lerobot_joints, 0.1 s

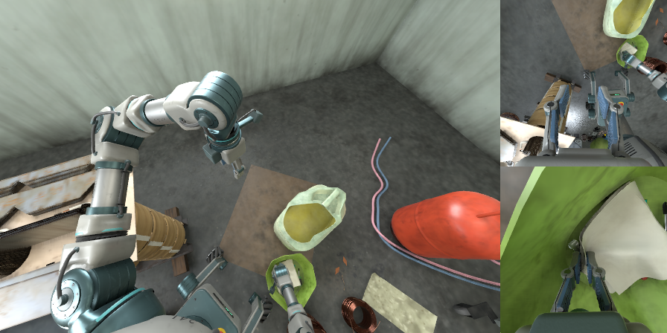R joints 60 10 -92 39 -137 39 -138, 417 -146 36, 1 -5 -100, 24 -97 5, 9. L joints 139 48 -70 109 -68 115 63, 508 220 829, 1 0 -100, -8 -100 0, 47. Torso joints 9. Base. Camera 387 44 1232, 34 31 -89, 66 -75 0
{"right_j1.pos": 60.2, "right_j2.pos": 10.2, "right_j3.pos": -92.4, "right_j4.pos": 39.3, "right_j5.pos": -137.2, "right_j6.pos": 39.3, "right_j7.pos": -138.3, "right_grip.pos": 9, "left_j1.pos": 139.0, "left_j2.pos": 48.3, "left_j3.pos": -69.9, "left_j4.pos": 109.4, "left_j5.pos": -68.3, "left_j6.pos": 115.2, "left_j7.pos": 63.0, "left_grip.pos": 49, "t1.pos": 8.7, "forward.pos": 0.0, "left.pos": 0.0, "turn_left.pos": 0.0}

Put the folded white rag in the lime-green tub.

{"right_j1.pos": 60.2, "right_j2.pos": 10.5, "right_j3.pos": -92.1, "right_j4.pos": 39.5, "right_j5.pos": -135.9, "right_j6.pos": 38.6, "right_j7.pos": -140.2, "right_grip.pos": 17, "left_j1.pos": 139.0, "left_j2.pos": 48.3, "left_j3.pos": -69.8, "left_j4.pos": 109.4, "left_j5.pos": -68.3, "left_j6.pos": 115.2, "left_j7.pos": 63.1, "left_grip.pos": 49, "t1.pos": 8.6, "forward.pos": 0.3, "left.pos": 0.1, "turn_left.pos": 0.0}
